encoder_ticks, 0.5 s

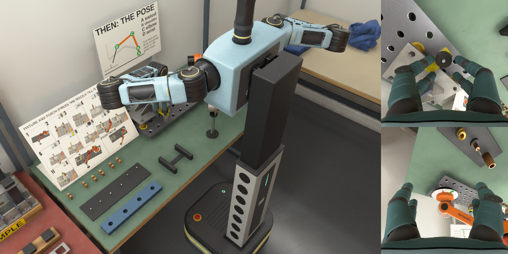R joints 97 144 -110 135 97 -62 -140, 251 -419 1041, 41 29 -87, -58 81 0, 112, tips 19 -66 131, 19 66 131, -19 66 131, -19 -66 131. L joints 80 45 -105 121 72 -75 35, 361 131 958, 0 0 -100, -72 69 0, 35, tips 19 26 131, 19 -26 131, -19 -25 131, -19 25 131. Torso joints 825. Base. Camera -520 880 1987, 48 -52 -70, -74 -68 -1
3150,3690,795,3586,3154,1346,455,112,19,-66,131,19,66,131,-19,66,131,-19,-66,131,2956,2565,850,3422,2866,1200,2448,35,19,26,131,19,-26,131,-19,-25,131,-19,25,131,825,0,0,2048

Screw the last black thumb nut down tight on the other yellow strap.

3150,3689,794,3585,3153,1347,455,112,19,-66,131,19,66,131,-19,66,131,-19,-66,131,2875,2596,916,3472,2814,1152,3273,35,19,26,131,19,-26,131,-19,-24,131,-19,25,131,825,0,0,2048
